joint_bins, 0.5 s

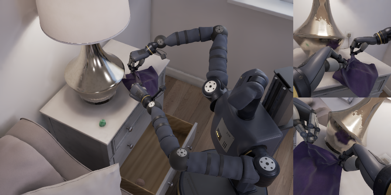R joints 52 124 -63 108 -35 26 137, 402 -563 812, 38 4 -93, 92 8 38, 0, tips 18 42 124, 25 52 126, 6 46 124, -10 43 56, -22 42 51. L joints 93 -20 -96 71 29 -15 114, 399 -431 815, -26 -77 -58, -71 56 -42, 0, tips 14 -41 126, 25 -48 125, 6 -51 127, -10 -43 56, -22 -42 51. Torso joints 393. Camera 692 661 2007, -19 -63 -75, -96 28 1

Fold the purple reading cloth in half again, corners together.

135 125 118 130 129 120 121 0 128 128 128 128 128 128 128 128 128 128 128 128 128 128 128 124 127 126 124 124 133 121 0 128 128 128 128 128 128 128 128 128 128 128 128 128 128 128 128
